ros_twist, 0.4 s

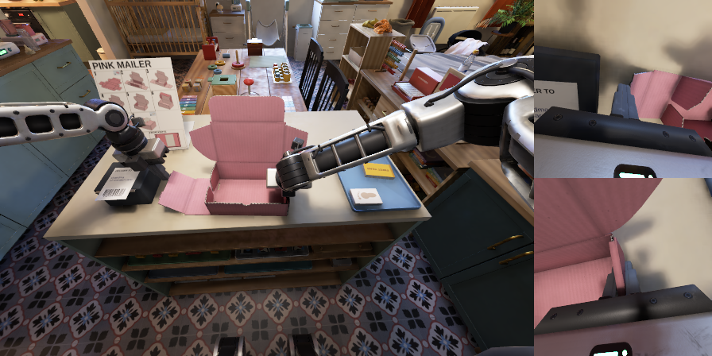R 491 -69 27, 56 -2 -83, -4 -100 0, 9. L 506 289 56, 8 -16 -98, -5 -99 16, 0. Base. Camera 117 -2 478, 66 -2 -75, -3 -100 0

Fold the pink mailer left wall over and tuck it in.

right_twist: {linear: {x: 0.000, y: 0.000, z: 0.000}, angular: {x: 0.00, y: 0.00, z: 0.00}}
right_gripper: {position: 0.000}
left_twist: {linear: {x: -0.005, y: -0.091, z: 0.011}, angular: {x: -0.36, y: -0.20, z: -0.05}}
left_gripper: {position: 0.000}
cmd_vel: {linear: {x: 0.000, y: 0.000}, angular: {z: 0.000}}
